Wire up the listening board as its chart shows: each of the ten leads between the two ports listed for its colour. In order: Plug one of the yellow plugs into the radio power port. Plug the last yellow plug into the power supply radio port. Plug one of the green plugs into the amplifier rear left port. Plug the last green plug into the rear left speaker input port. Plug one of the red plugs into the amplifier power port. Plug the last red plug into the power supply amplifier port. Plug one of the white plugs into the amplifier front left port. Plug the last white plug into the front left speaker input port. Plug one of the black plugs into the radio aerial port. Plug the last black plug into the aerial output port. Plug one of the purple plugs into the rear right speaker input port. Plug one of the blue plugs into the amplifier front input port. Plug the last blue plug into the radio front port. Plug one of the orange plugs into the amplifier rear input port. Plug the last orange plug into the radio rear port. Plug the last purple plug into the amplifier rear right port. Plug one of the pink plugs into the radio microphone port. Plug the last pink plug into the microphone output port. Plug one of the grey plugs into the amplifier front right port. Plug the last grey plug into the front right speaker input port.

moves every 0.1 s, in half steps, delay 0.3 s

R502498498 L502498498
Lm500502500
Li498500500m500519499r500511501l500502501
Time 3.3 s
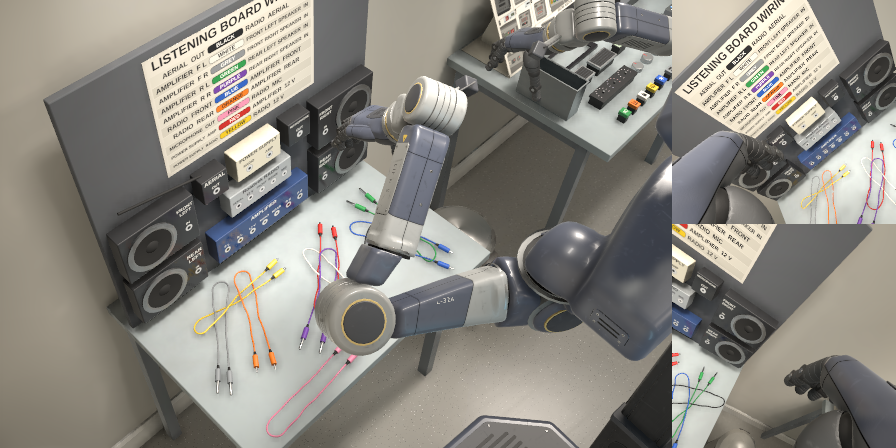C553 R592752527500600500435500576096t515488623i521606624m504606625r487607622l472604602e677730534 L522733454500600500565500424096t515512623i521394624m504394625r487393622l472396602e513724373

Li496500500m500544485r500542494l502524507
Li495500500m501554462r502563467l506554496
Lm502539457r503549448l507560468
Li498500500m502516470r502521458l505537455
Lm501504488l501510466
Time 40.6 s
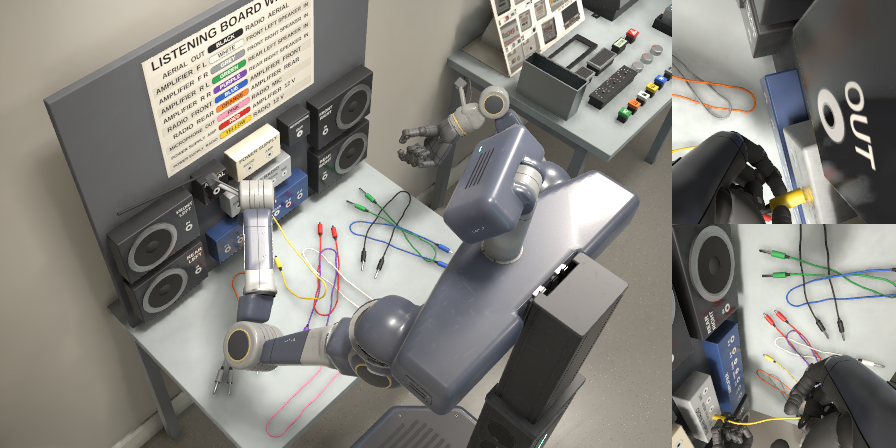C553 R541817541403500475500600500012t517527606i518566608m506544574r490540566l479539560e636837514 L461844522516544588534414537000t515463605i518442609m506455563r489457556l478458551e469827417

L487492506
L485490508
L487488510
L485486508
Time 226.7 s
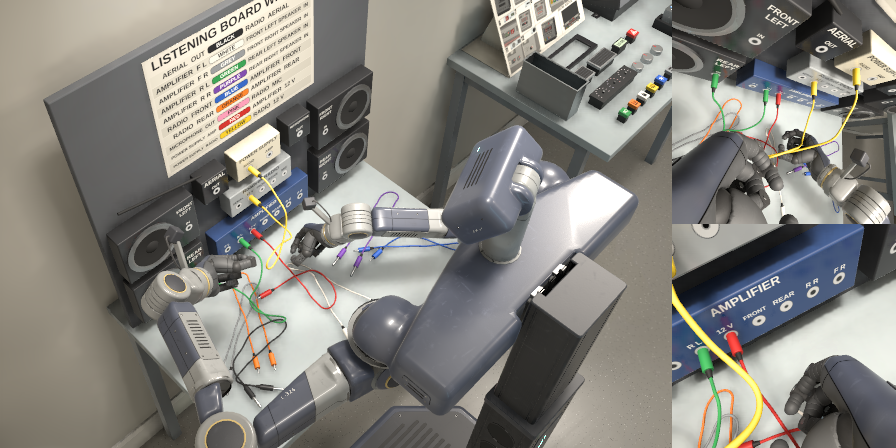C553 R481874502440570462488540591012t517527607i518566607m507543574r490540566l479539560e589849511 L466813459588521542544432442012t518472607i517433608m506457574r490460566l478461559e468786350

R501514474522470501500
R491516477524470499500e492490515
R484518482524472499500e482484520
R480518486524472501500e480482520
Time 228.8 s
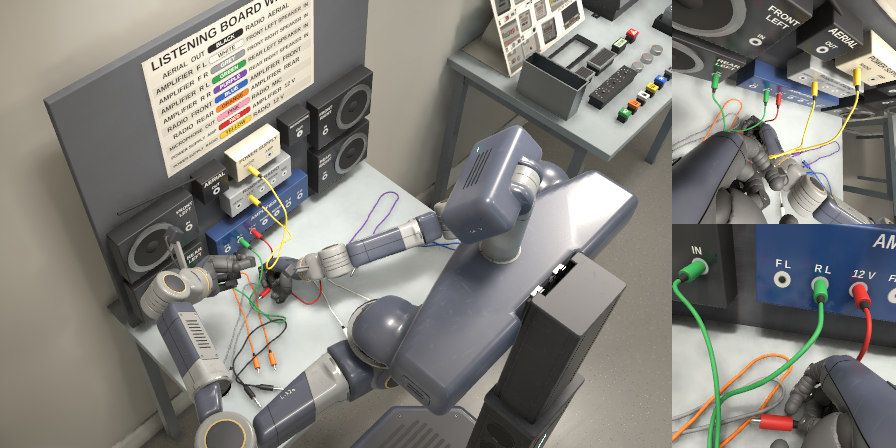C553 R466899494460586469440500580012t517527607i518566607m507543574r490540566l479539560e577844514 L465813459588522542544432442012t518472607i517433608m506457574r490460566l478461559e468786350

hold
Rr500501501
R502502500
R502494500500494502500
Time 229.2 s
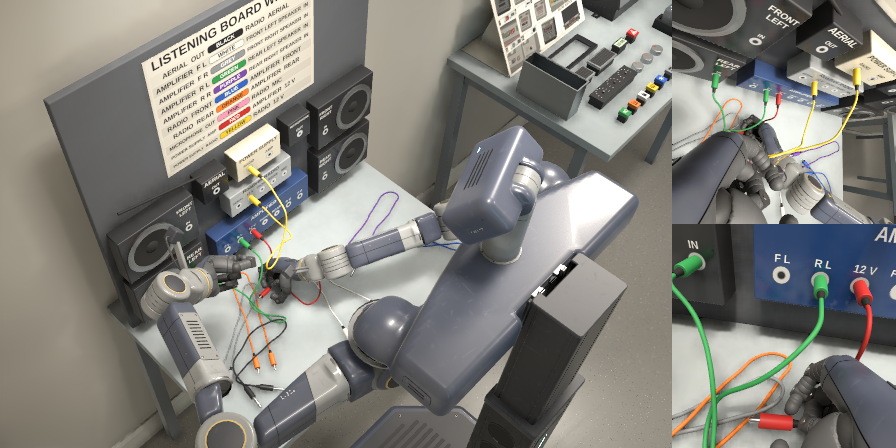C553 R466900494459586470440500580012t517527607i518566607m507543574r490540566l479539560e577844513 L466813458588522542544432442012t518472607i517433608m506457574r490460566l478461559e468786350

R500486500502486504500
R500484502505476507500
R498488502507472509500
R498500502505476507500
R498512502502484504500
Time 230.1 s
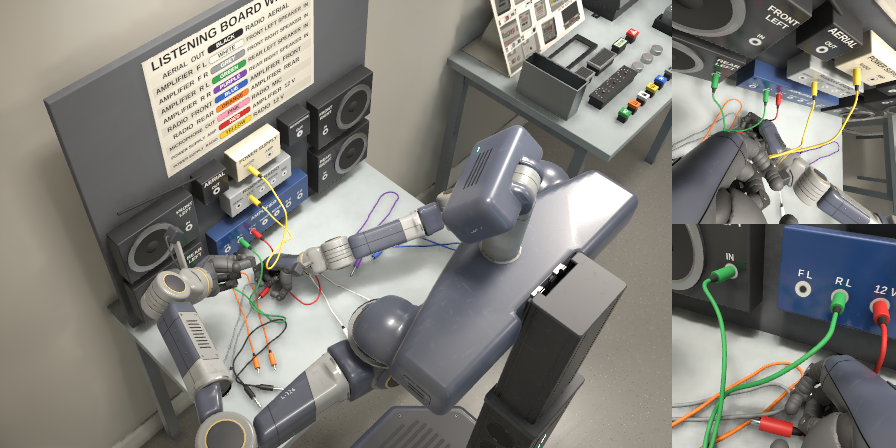C553 R465899495462586465424492564012t517527607i518566607m507543574r490541567l479539560e578841518 L465813458588522542544432442012t518472607i517433608m506457574r490460566l478461559e468786350

hold
hold
R502506500500500500500t499504501i500496501
hold
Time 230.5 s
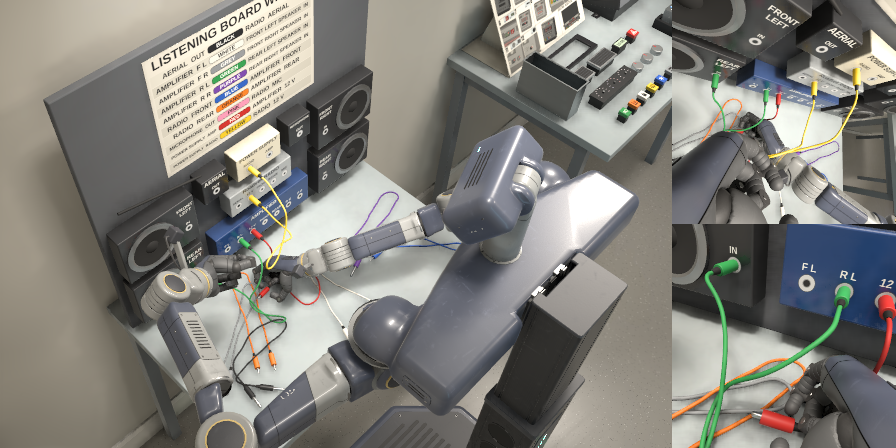C553 R465900494462586465424491564012t518528606i518566607m507543574r490540566l479539560e578841518 L466813458588522542544432442012t518472607i517433608m506457574r490460566l478461559e468786350

Ri501495500
Ri501495500
Rt499502501i500495500r500500501
Rt499502500i500495500
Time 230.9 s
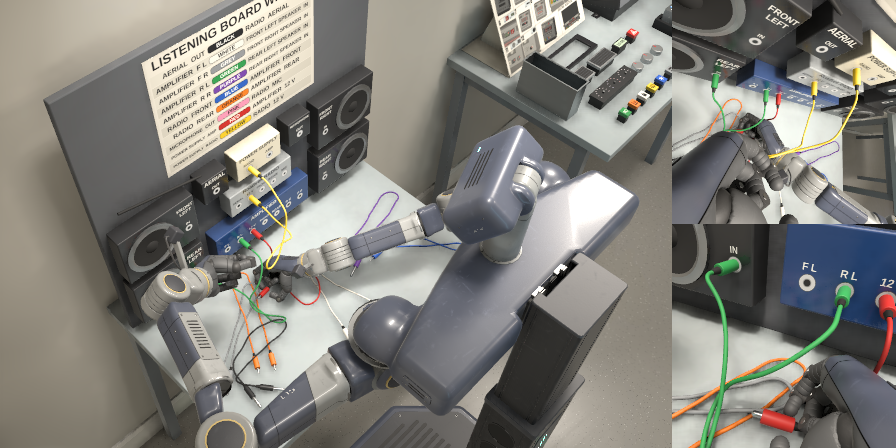C553 R465900494462586465423492564008t518530606i518563608m507543574r490540566l479539560e578841518 L466813458588522542544432442012t518472607i517433608m506457574r490460566l478461559e468786351

Rt499503500i500499499
Rt500502499i501496498r500501500
Rt500509496i502490494m500500498r500501498l500501498
Rt501514493i503484491m500500497r500500497l501500497
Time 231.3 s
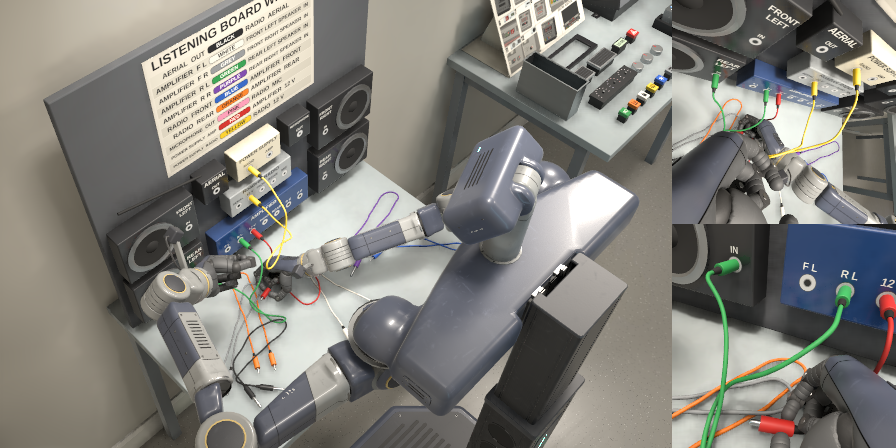C553 R465900494462586465423492564003t518533606i518559608m507543574r490540566l479539560e578841518 L466813458588522542544432442012t518472607i517433608m506457574r490460566l478461559e468786351

Rt501517491i504483490m500500497r500500497l501500497
Rm500500497r500500497l501500497
Rm500500497r500500497
Rm500500497r500500497l500500498
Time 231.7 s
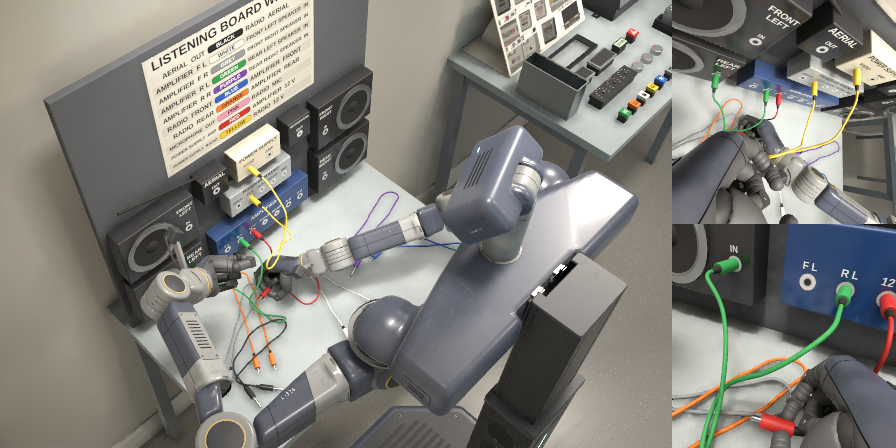C553 R465900494462586465423491564001t519534605i519556607m507543572r490540564l479539558e578841518 L465813458588521542544432442012t518472607i517433608m506457574r490460566l478461559e468786350

Rt500517490i503484490m500500497r500500497l500500498
hold
Rm500500497r500501497l500501498
hold
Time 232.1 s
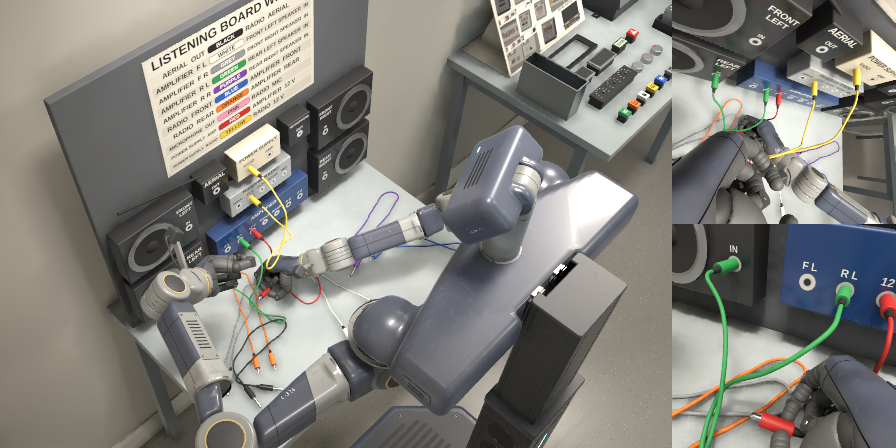C553 R465900494462586465423491564000t519534606i519556607m507544568r491540560l479539555e578841518 L465813458588522542544432442012t518472607i517433608m506457574r490460566l478461559e468786350

hold
R515500490i503483490m500501498r499501499l500501499
R530496478e524512499
R546488466498502500500e540518495
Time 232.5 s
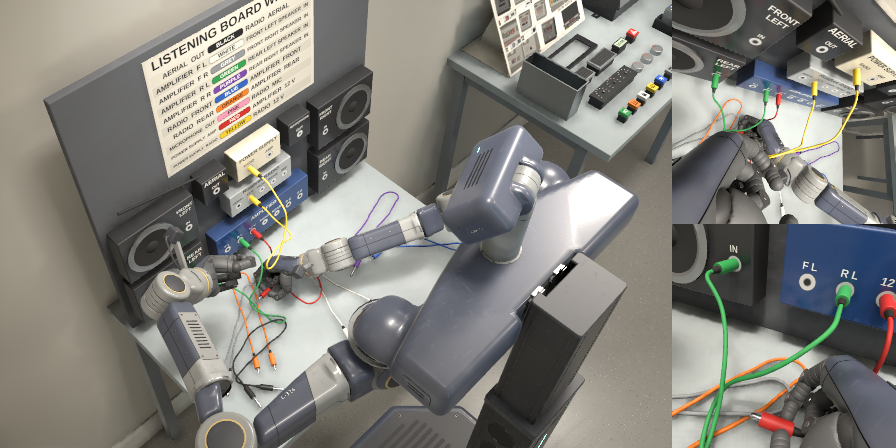C553 R465900494462586465423491564000t519535606i519556607m507544565r491541558l479540552e578841517 L466813458588522542544432442012t518472607i517433608m506457574r490460566l478461559e468786350

R558476461494506501500t501518490r500501499l500501499e553524488
R560464463486514500500t501516491i504484490
R557456469480522498500t501518490i504483489r500501499
R552448480476528499500r500501499
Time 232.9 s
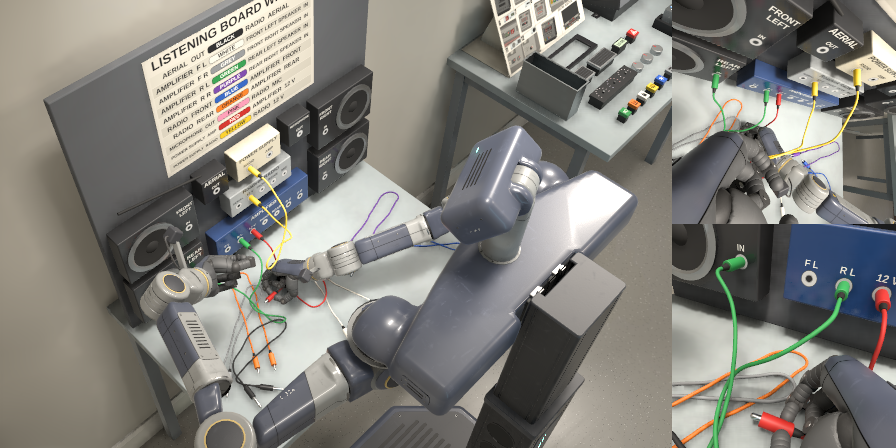C553 R470899490462586466424492564001t519534606i519556608m507545563r490541557l478541552e584844517 L465813459588521542544432442012t518472607i517433608m506457574r490460566l478461559e468786350

R547440490474530499500e543520473
R540432499474528499500e530512482
R535430506474528499500e520510483
R532430512473528497500e510508485
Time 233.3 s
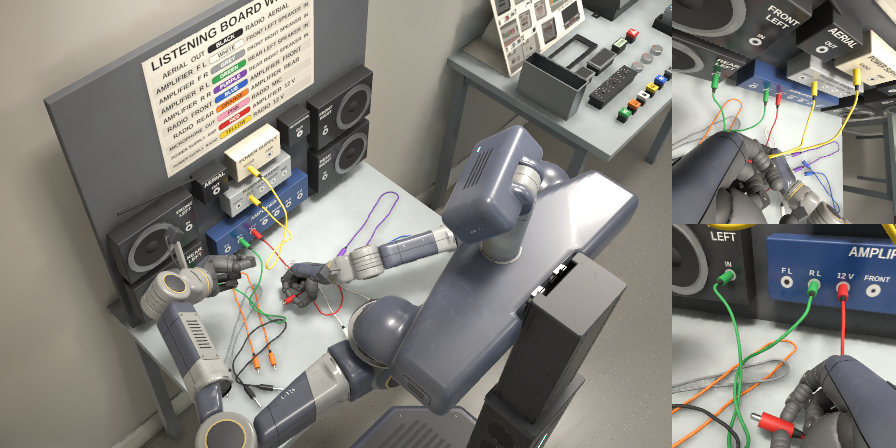C553 R483888484455580460437503577001t519535606i519556608m507545563r490543556l478542551e599851509 L465813458588521542544432442012t518472607i517433608m506457574r490460566l478461559e468786350

R528428515473528497500e501506488
R524426517476528499500e491504495
R522428519476530499500e484500500
R520428520474530499500e477496507
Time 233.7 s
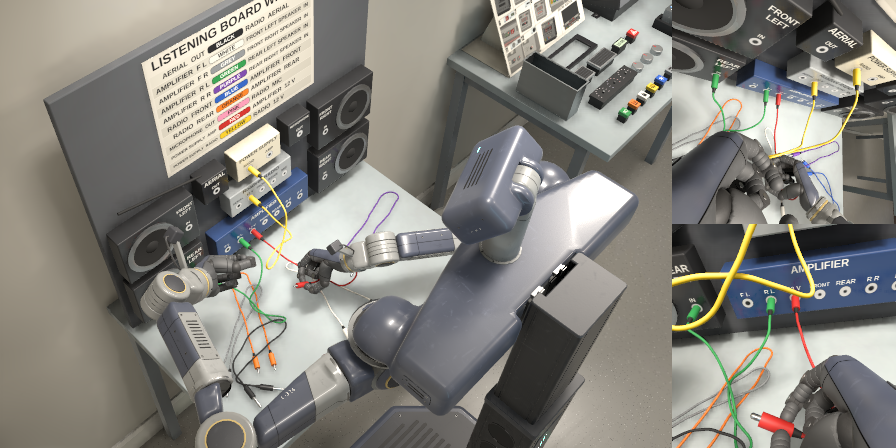C553 R490873485447572456455520587001t519535606i519556608m507545563r490543556l478542551e602853506 L465813459588521542544432442012t518472607i517433608m506457574r490460566l478461559e468786350

R520426520474528499500e472490515
R520426520476528499500e466486522
R520428520476528499500e461482525
R520428520474528499500e457478529
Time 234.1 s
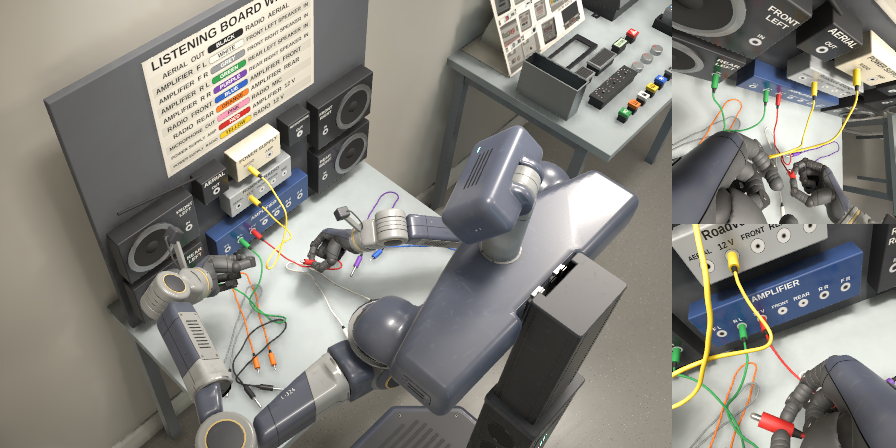C553 R494858489438565456473535589001t519535606i519556608m507545563r490543556l478542551e600853506 L465813458588521542544432442012t518472607i517433608m506457574r490460566l478461559e468786350

R519428522474528499500e455472532
R513428527476528499500e452466534
R510428529476528499500e449462532
R502432534476528499500e449460530
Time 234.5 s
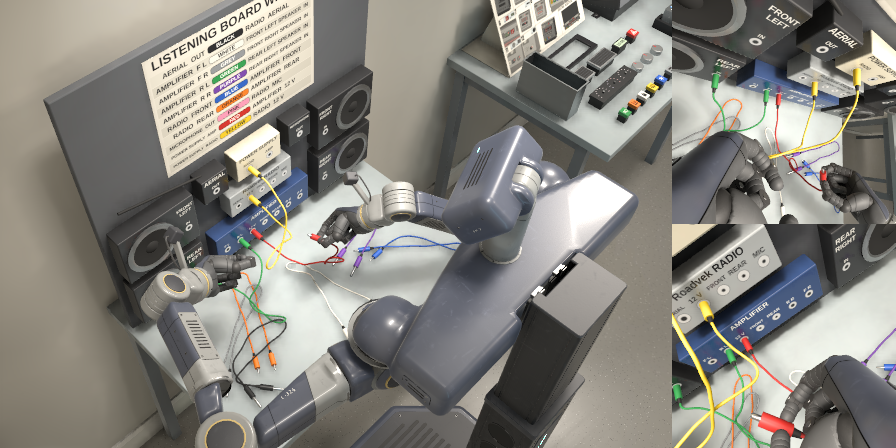C553 R498840494428556459494554584001t519535606i519556608m507545563r490543556l478542551e589848513 L465813458588521542544432442012t518472607i517433608m506457574r490460566l478461559e468786350

R495438539476528499500e453460528
R481450547474528499500e458464521
R466464552474528501500e463468514
R454482554476528501500
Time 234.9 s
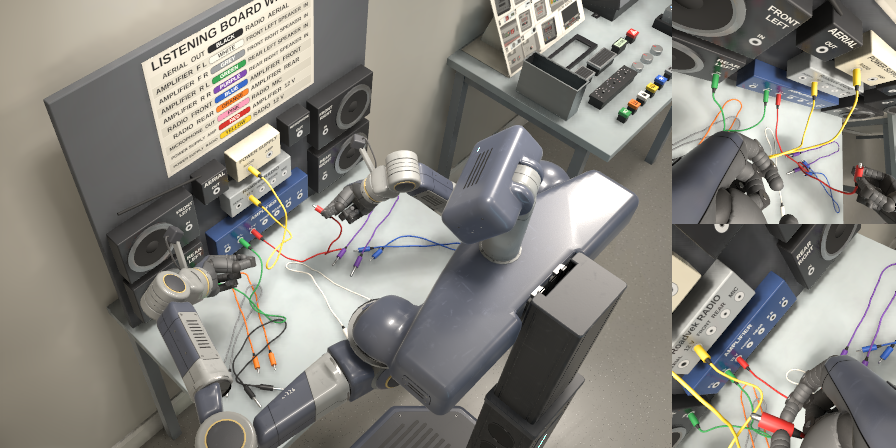C553 R499827500421551464510567573001t519535606i519556608m507545563r490543556l478542551e581842518 L465813459588522542544432442012t518472607i517433608m506457574r490460566l478461559e468786350

R450496552476528499500
R448502553476528499500
R446504555478526501500
R452506552488516501500e481478506
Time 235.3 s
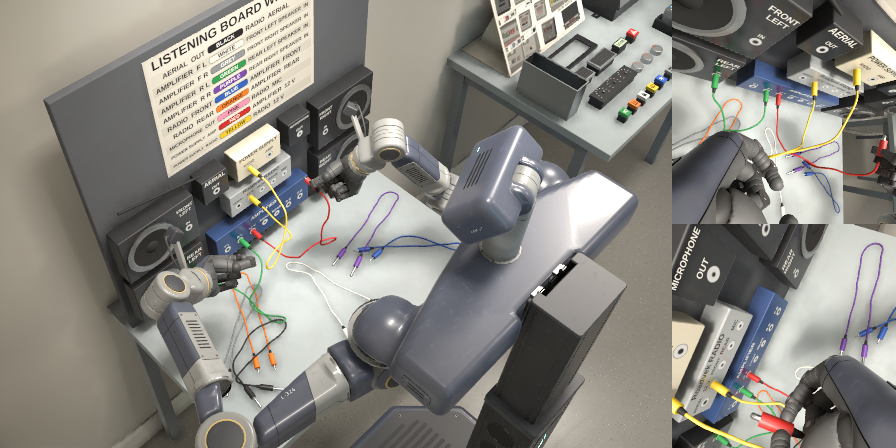C553 R491819511415545473524580555001t519535606i519556608m507545563r490543556l478542551e572835521 L465813459588522542544432442012t518472607i517433608m506457574r490460566l478461559e468786350

R459506543e489480509
R479504527
hold
Rt501516491i504484490
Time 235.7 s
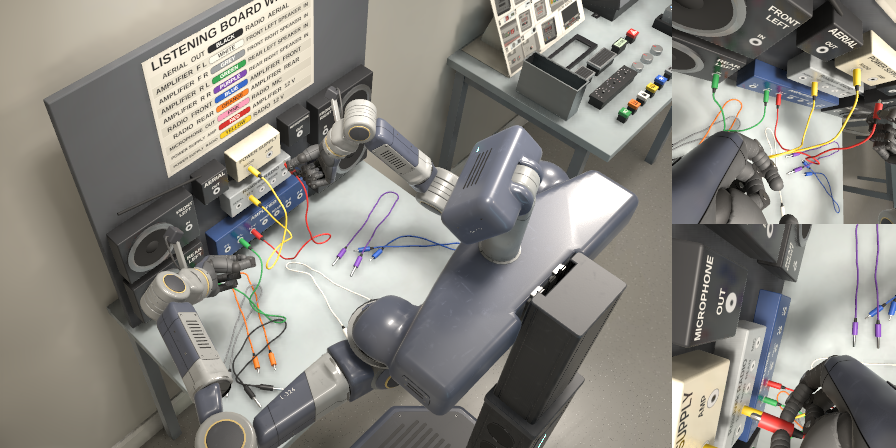C553 R479820523411542481533587537001t519535606i519556608m507545563r490543556l478542551e566830521 L465813458588521542544432442012t518472607i517433608m506457574r490460566l478461559e468786350

Rt500512494i502488494m500501499 L504498500
R502500500t500509496i502491496
Ri501491495
hold
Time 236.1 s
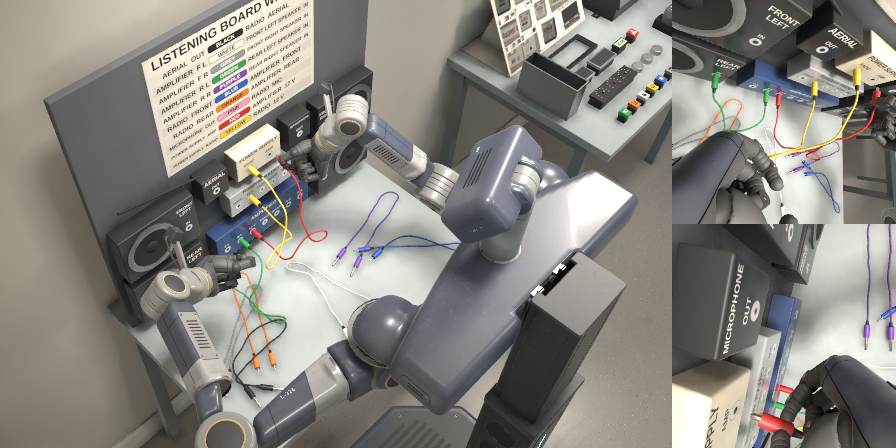C553 R475820526411542481533587538001t519534606i519556608m507545563r490543556l478542551e566829522 L465813458588522542544432442012t518472607i517433608m506457574r490460566l478461559e468786350

Rm500500501
hold
hold
R504498500491496493500
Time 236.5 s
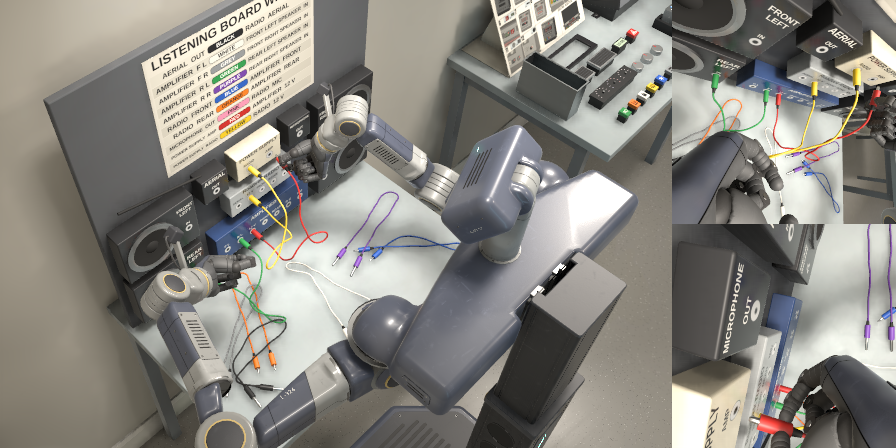C553 R475820526411542481533587538002t518534607i519556608m507546562r490543556l478542551e566829522 L465813459588521542544432442012t518472607i517433608m506457574r490460566l478461559e468786350

R502498500482490482500
R502498500477486477500
R502498500477486475500
R504498498484490482500
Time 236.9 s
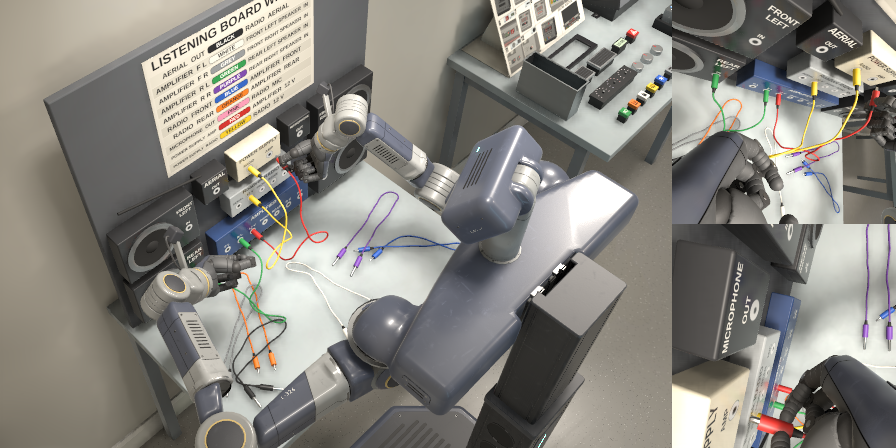C553 R475820526412543479534587536002t518534607i519556608m507546563r490543556l478542551e565828522 L466813458588521542544432442012t518472607i517433608m506457574r490460566l478461559e468786350

R504498498
hold
hold
hold
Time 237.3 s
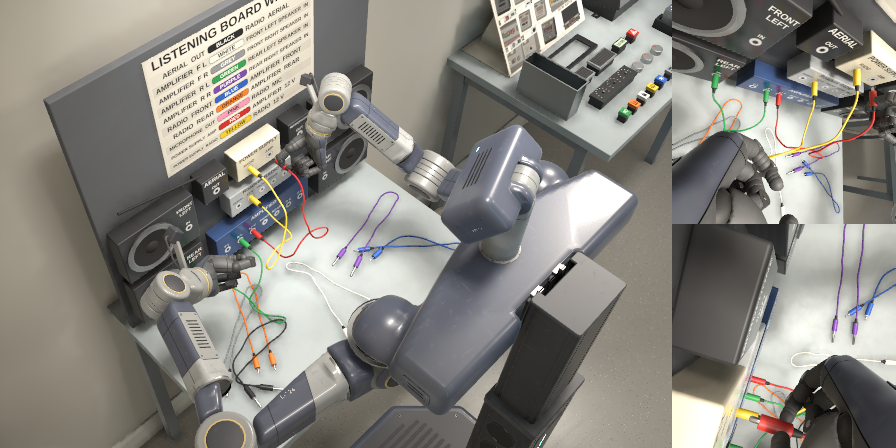C553 R476821525423553464546585526002t518534607i519556608m507546563r490543556l478542551e559820524 L465813459588521542544432442012t518472607i517433608m506457574r490460566l478461559e468786350

hold
hold
R504500502
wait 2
R495498511502500504500
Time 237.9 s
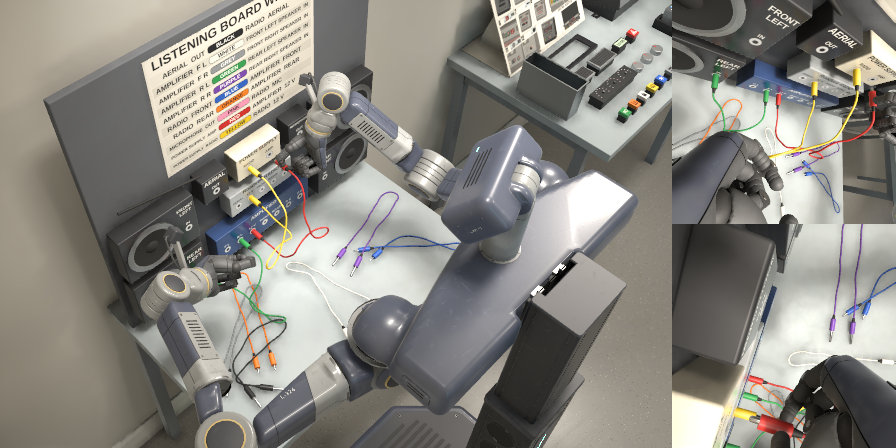C553 R476821525423553464546585526002t518534607i519556608m507546563r490543556l478542551e559820524 L465813459588521542544432442012t518472607i517433608m506457574r490460566l478461559e468786350

R490498517503500508500
R495498513503500508500
R500498504
hold
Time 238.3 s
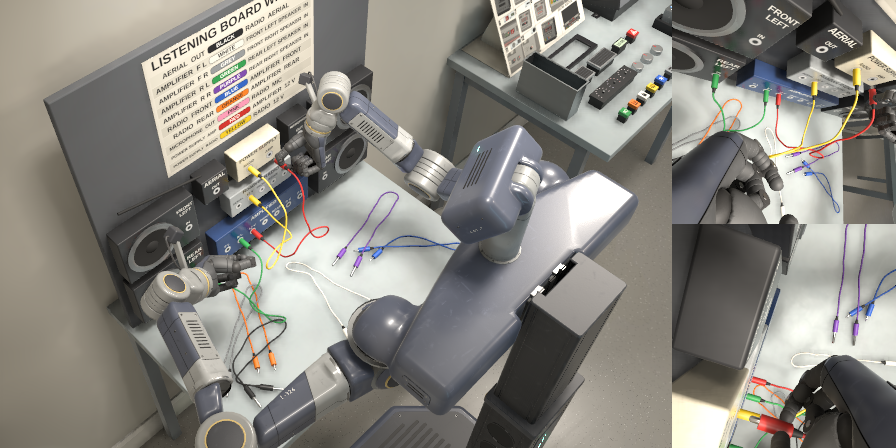C553 R475821527422552464545585527002t518534607i519556608m507546563r490543556l478542551e559820524 L465813458588521542544432442012t518472607i517433608m506457574r490460566l478461559e468786350

hold
hold
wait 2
R504498500
hold
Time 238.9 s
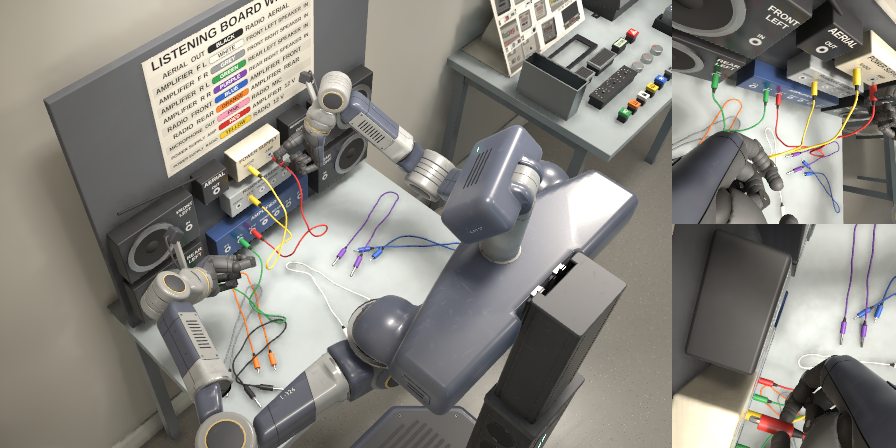C553 R474820528421550465543586528002t518534607i519556608m507546563r490543556l478542551e560820524 L465813459588521542544432442012t518472607i517433608m506457574r490460566l478461559e468786350

hold
R502498502498500500500
R498498504496498500500
R497498506
R495498507
R493496509t502510495
R491494511
R490494513t502512494i502490495
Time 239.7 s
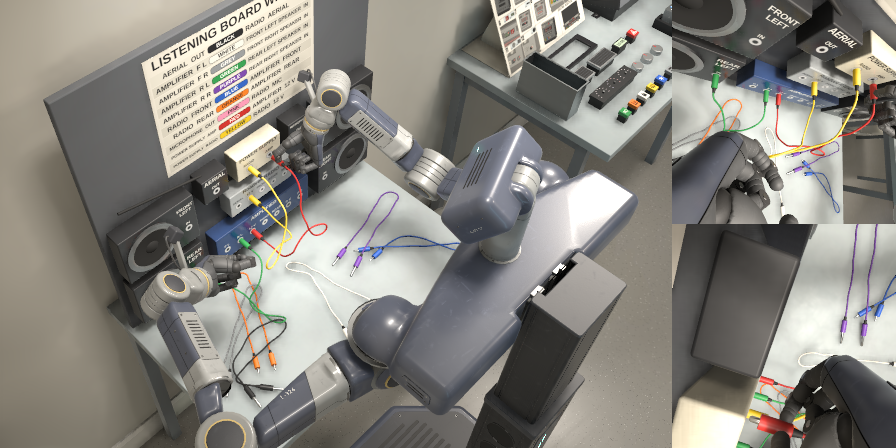C553 R473820529421550463542587527002t518534607i519556608m507546563r490543556l478542551e559820524 L465813459588521542544432442012t518472607i517433608m506457574r490460566l478461559e468786350

R490496513t502513493i502488493
R488498514t503515492i502486492
R488498516t504516491i501484489
R490496513t505517491i501482487
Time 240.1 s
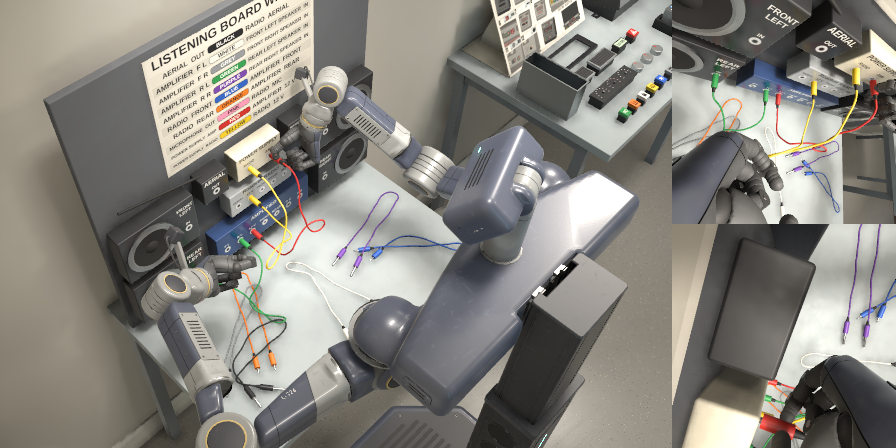C553 R472820530422550463542587527001t518534606i519556608m507546563r490543556l478542551e558818524 L466813458588522542544432442012t518472607i517433608m506457574r490460566l478461559e468786350

Rt506517490i503481487
hold
Ri504482488
hold
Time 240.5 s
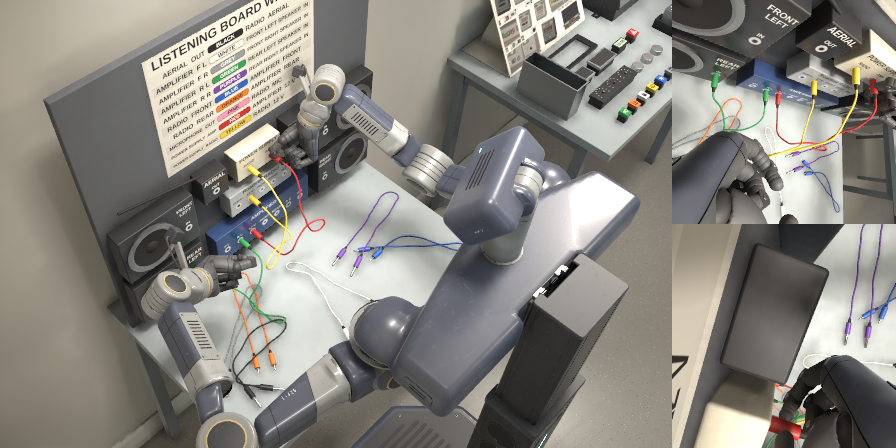C553 R470820531422550463543586526001t516535606i519557609m507546563r490543556l478542551e557816524 L466813458588522542544432442012t518472607i517433608m506457574r490460566l478461559e468786351

R497498506t505513493i503486491
R500498504t502505498i501495498
R504500502t500499500i500501500
Rt500498500i500502500
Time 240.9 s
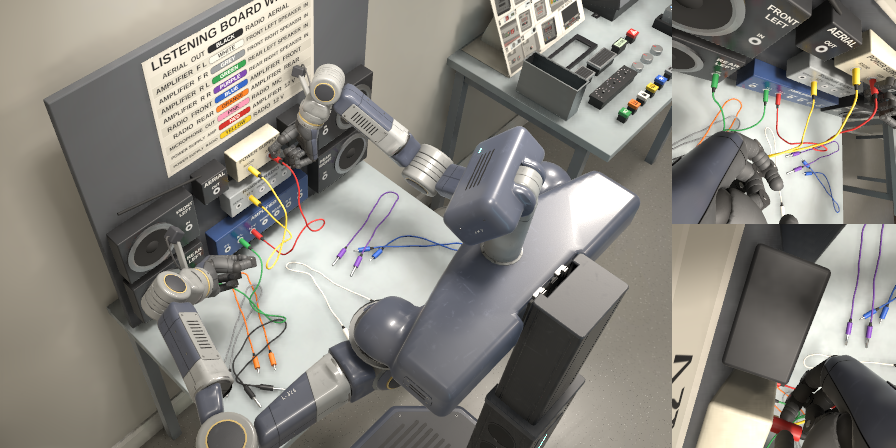C553 R470820531422550463542587527001t516535606i518557609m507546563r490543556l478542551e557816524 L466813458588522542544432442012t518472607i517433608m506457574r490460566l478461559e468786351

R504498500t500496501i500503500
Rt500496501i500503500
Rt500498500
Rt500501499i499503499m500499502r500499502l500499501
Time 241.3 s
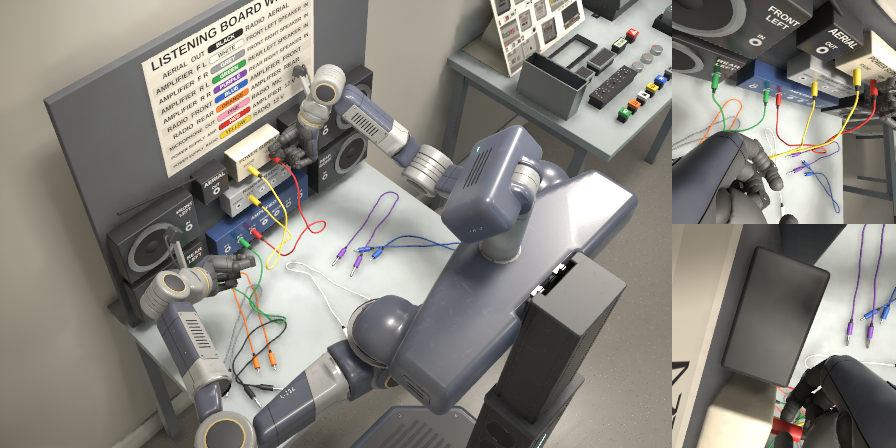C553 R470820532421550463542587526003t516534606i518559609m507546563r490543556l478542551e558817524 L465813459588521542544432442012t518472607i517433608m506457574r490460566l478461559e468786351

Rt501501500m500498506r500498504l500498504
Rm500498507r500497504l501497504
Rt501500500i500500499m500499507r500499505l501499505
R504500498505504505500t501500500m499500505e510508503
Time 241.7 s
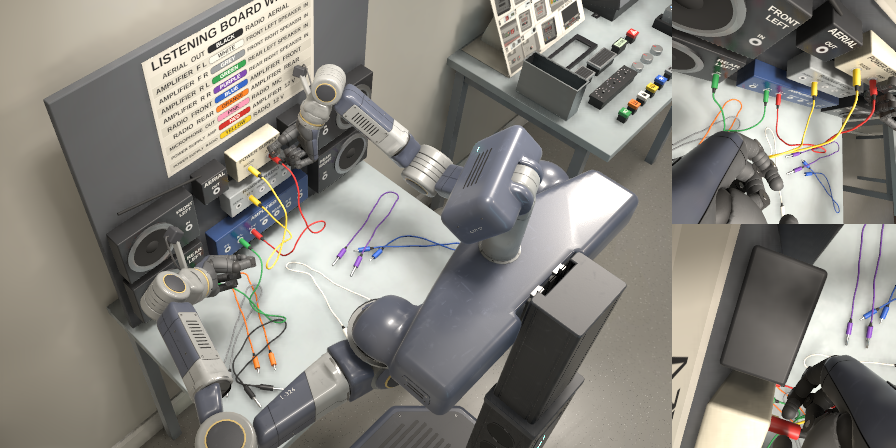C553 R471819531421550463542587527007t516532606i518562609m507545564r490542557l478541551e558817524 L465813458588522542544432442012t518472607i517433608m506457574r490460566l478461559e468786350

R507502493512510513500m499500504r500500502l500500503
R509504491516514518500r500500502
R509504489517516520500r500500502l500500502
R507502491512512517500r500500502
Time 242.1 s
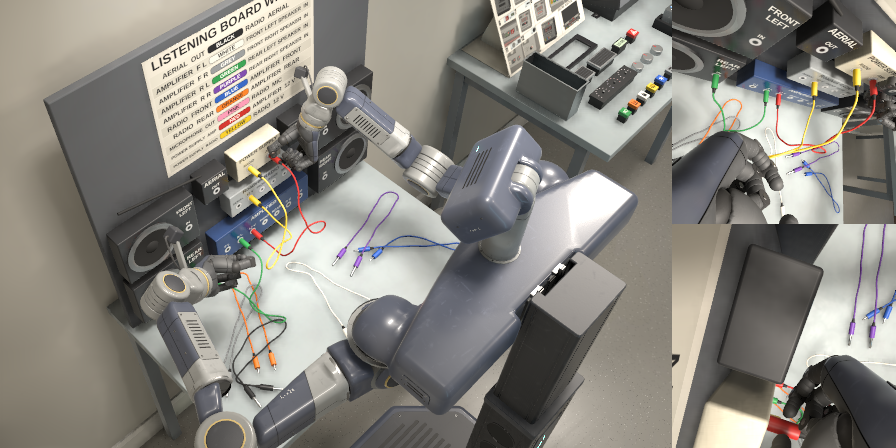C553 R470820531419548466540587528006t517532606i518563608m506543572r490540562l479540557e559818524 L465813459588521542544432442012t518472607i517433608m506457574r490460566l478461559e468786350

R505500495r500500502
Ri500499500
hold
hold
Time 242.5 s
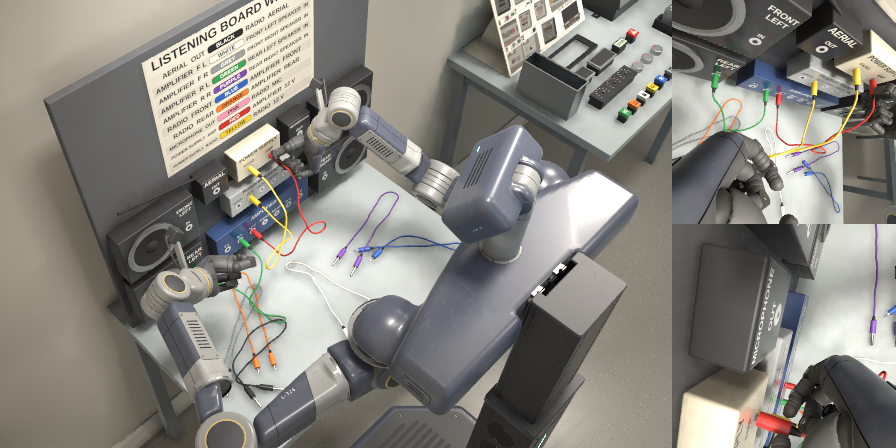C553 R471820529411540479532589533006t517532606i518563608m506543574r490540565l478539559e564827522 L466813458588522542544432442012t518472607i517433608m506457574r490460566l478461559e468786350

hold
Rt500502500i500498500
Rt500505500i500495500
Rt500504500i501495500
Rt500498500i501495500
Rt500499499i500498499
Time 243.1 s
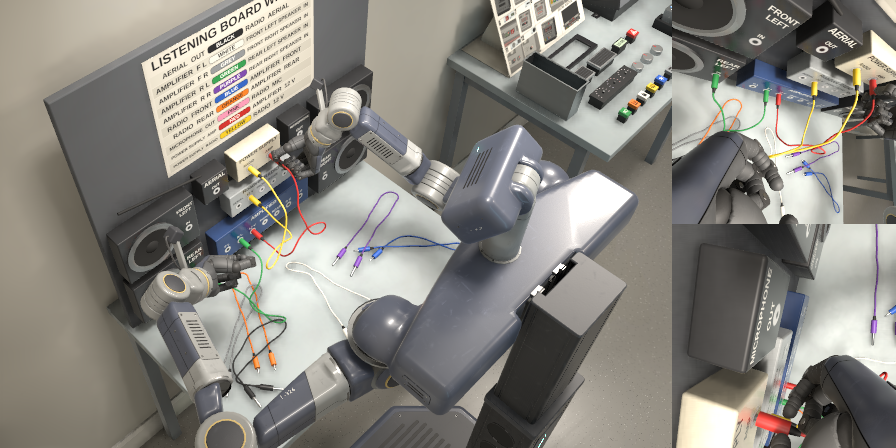C553 R471820529411540479532589533005t517533606i518562608m506543574r490540566l478540559e564827522 L465813458588521542544432442012t518472607i517433608m506457574r490460566l478461559e468786350

Rt501508496i501491495m500501498r500500498l501500499
Rt502515492i503486491m501500497r500500497l501500497
Rt502517491i503484490m500500497r500500497
Rt502517491m500500497r500500497l501500497
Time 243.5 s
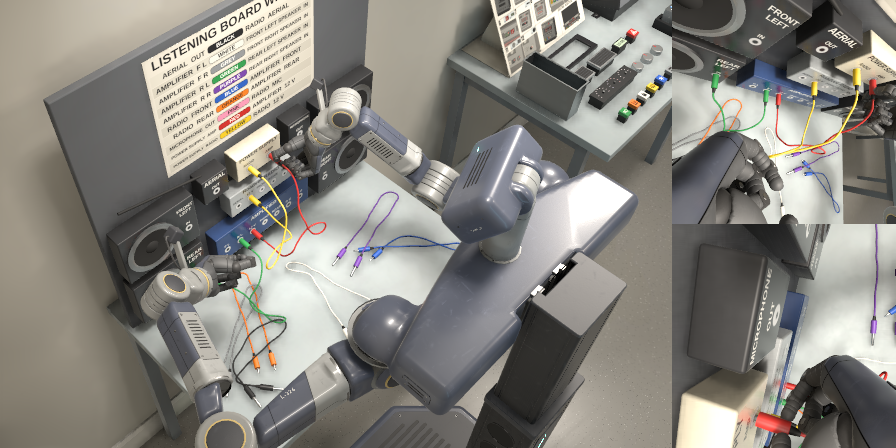C553 R471820530411541479532589533002t517533606i518558608m506543574r490540566l478540559e564827522 L465813459588521542544432442012t518472607i517433608m506457574r490460566l478461559e468786350

Rm500500497r500500497
Rm500500497r500500497l500500498
Rt502516490m500500497r500500497l500500498
hold
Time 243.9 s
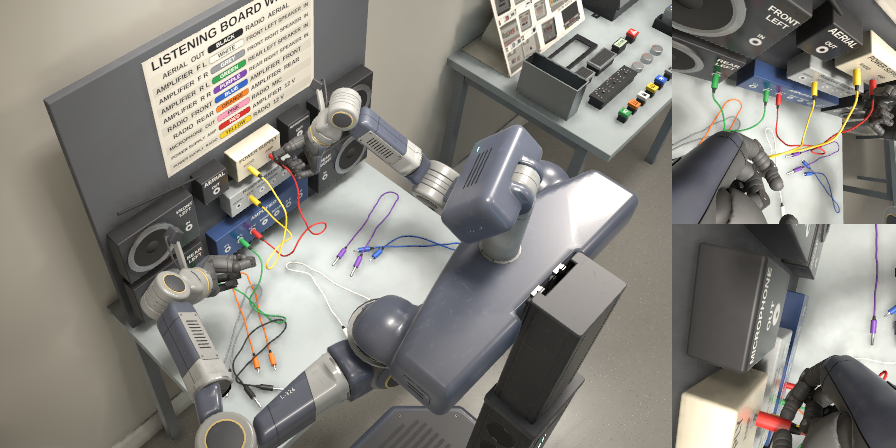C553 R471820529411541479533589533000t518536606i519558608m506543570r490540562l479540556e564827522 L465813458588521542544432442012t518472607i517433608m506457574r490460566l478461559e468786350

Rm500500497r500501498l500501498
R500498504
R499498506
R497494508m500501498r499501499l500501499
R495490509
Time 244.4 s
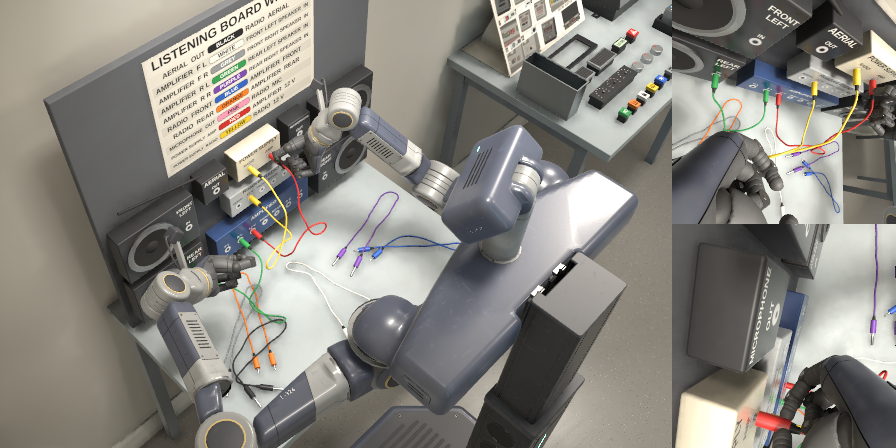C553 R471820529411541479533589533000t518536606i520558608m506543566r490540558l479540553e564827522 L465813458588521542544432442012t518472607i517433608m506457574r490460566l478461559e468786350

R497490510
R499492510t503516491i503482489m500501500r500501499
R499492510
R497494510
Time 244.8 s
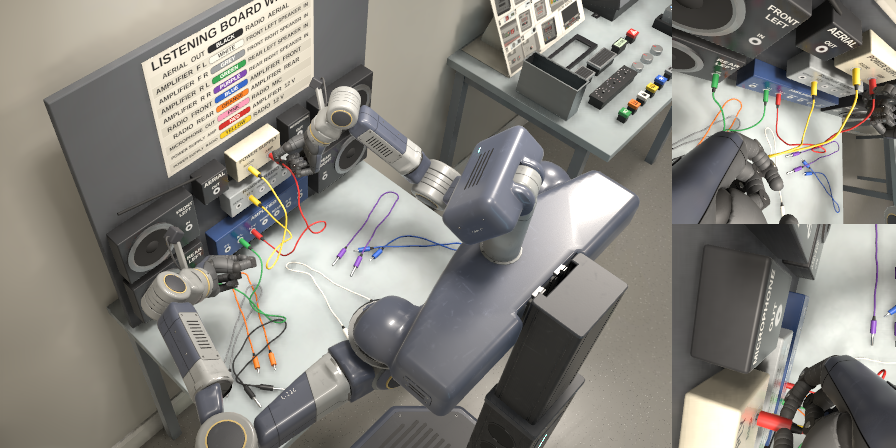C553 R471820530411541479533589533000t517537605i519558608m506544563r490541557l478541552e563826522 L466813458588522542544432442012t518472607i517433608m506457574r490460566l478461559e468786350

R495496507
R490500503
R490500503
R491498507
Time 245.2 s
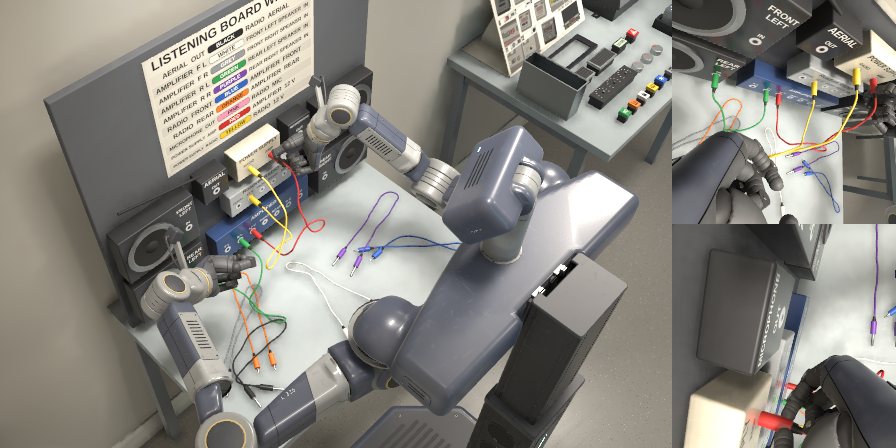C553 R471819530411541478533589533000t517537605i518558608m506545563r490542556l478542551e563826523 L466813458588522542544432442012t518472607i517433608m506457574r490460566l478461559e468786350

R493496509
R493496511
R493494513
R491494513
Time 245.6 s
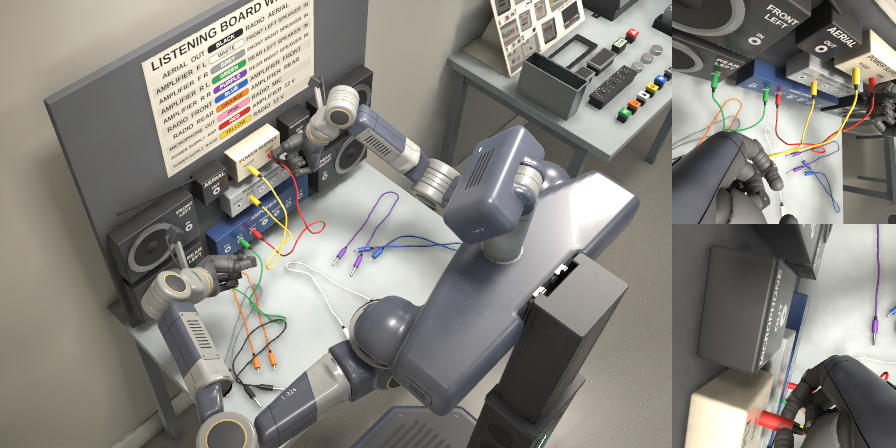C553 R470820530411541479533589533000t517537605i518558608m506545563r490542556l478542551e563826522 L466813458588522542544432442012t518472607i517433608m506457574r490460566l478461559e468786351

hold
hold
R497496508
R500498504
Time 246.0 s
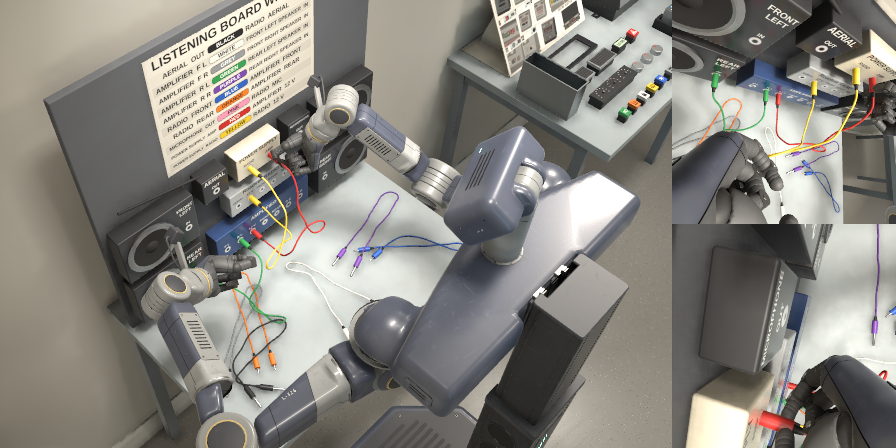C553 R470820531411541479533588533000t516537605i518559608m506545563r490542556l478542551e563825522 L466813458588522542544432442012t518472607i517433608m506457574r490460566l478461559e467786351

R504500500
R508500497
hold
hold
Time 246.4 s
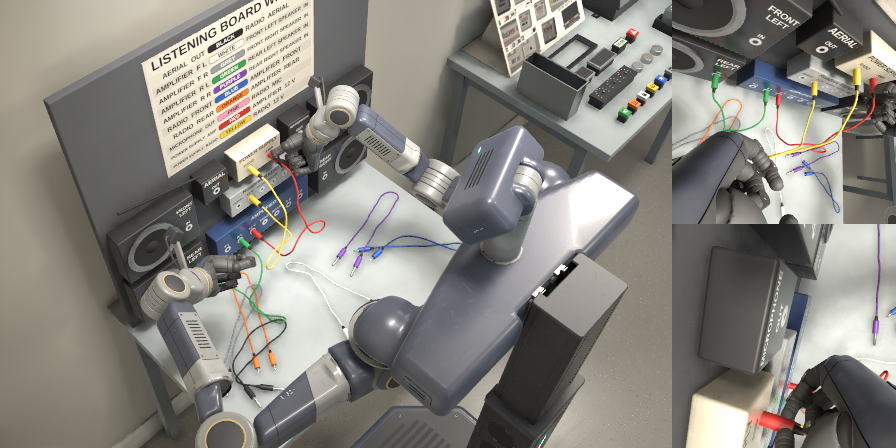C553 R470820530411541479533589533000t516537605i518558608m506545563r490542556l478542551e563826522 L465813458588521542544432442012t518472607i517433608m506457574r490460566l478461559e467786351

hold
hold
hold
R506498499
Rt502517490r500501499l500500499
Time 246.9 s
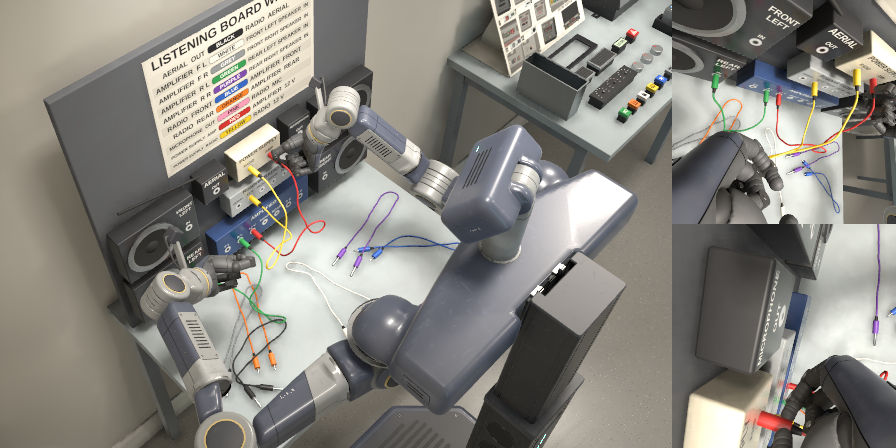C553 R471820530411540479532589533000t517536606i518558608m506545563r490542556l478542551e563827522 L465813459588521542544432442012t518472607i517433608m506457574r490460566l478461559e468786350

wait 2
Rt501509495i502491495 L530498478507510507500
Rt501500500i500499500l500500501 L555502457512522515500
Rt500498500i500501500r500499500 L568512460514528516500
R508498499t500497500i499503500 L572522477516528518500e514530486
R518496500t500497500i500503499 L570534500516528518500e502532502
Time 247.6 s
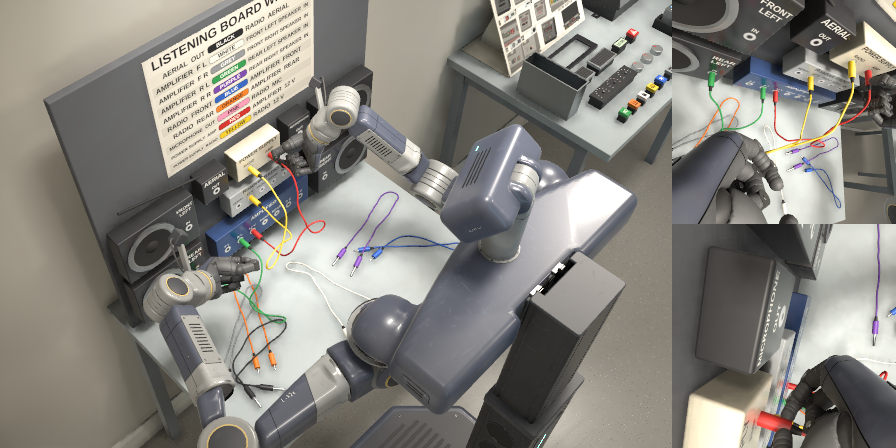C553 R471820530411541479532589533001t517536606i518558609m506545563r490543555l478542551e563827522 L471813454590524536543437435012t518472607i517433608m506457574r490460566l478461559e471789346

R532490500t499493501i499507499m500499503r500499502l501500501 L568544516514528516500e490536517
R549488502502492502500t500495501m500499507r500499503l501497503 L564548529514528516500e480536533
R563490503502482504500t500497500m500498507r500499507l501499503 L559548537516528518500e475536541
R573494501503474506500m500500506r500499506l501498503e552524512 L555548542514528518500e470534552
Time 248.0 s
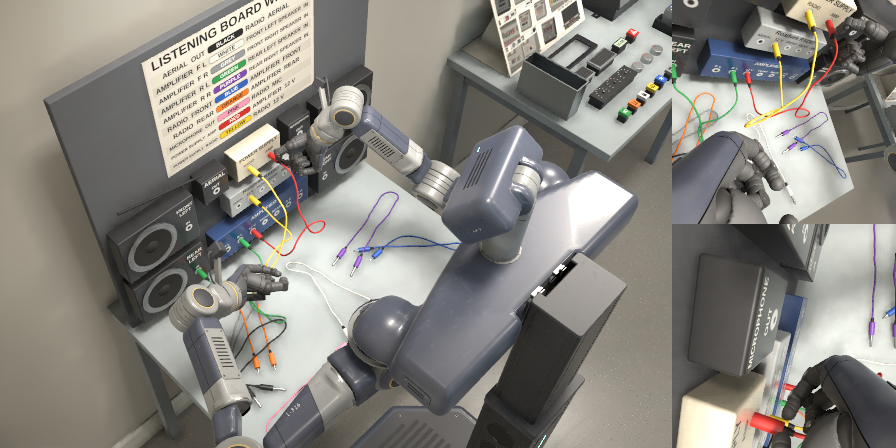C553 R474819530411541479532589533006t518532606i518562609m506545563r490542556l478542551e564827522 L484820451592532522536449422012t518472607i517433608m506457574r490460566l478461559e473794345

R577502501503468508500m500500504l500500505e559528507 L552548544514528518500e471532558
R579508503503464510500t500499500m500500503r500500502e565528504 L550550544514528516500e471530562
R579512503503462510500i500499500m500500502r500500502e574520509 L550550544514528516500e474530566
R577516501503462508500r500500502e580512513 L548550547516526518500e478528569
